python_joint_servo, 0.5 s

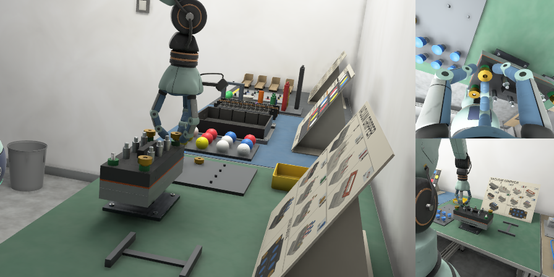R joints -8 22 110 -1 41 115, 440 62 135, -1 0 -100, -29 -96 0, 33, tips 0 -24 147, 21 13 147, -21 13 146. Torso joints 275. Base. Camera 529 -1017 401, -2 97 -24, 99 4 10
arm.servo_j([-0.134, 0.386, 1.916, -0.021, 0.712, 2.011])
arm.gripper.move(0.033)
arm.move_thumb(0.000, -0.024, 0.147)
arm.move_index(0.021, 0.013, 0.147)
arm.move_middle(-0.021, 0.013, 0.146)
torso.move(0.275)
base.move(0.000, 0.000, 0.000)

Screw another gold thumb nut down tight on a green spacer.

arm.servo_j([-0.134, 0.386, 1.916, -0.024, 0.715, 0.820])
arm.move_thumb(0.000, -0.025, 0.146)
arm.move_index(0.021, 0.013, 0.146)
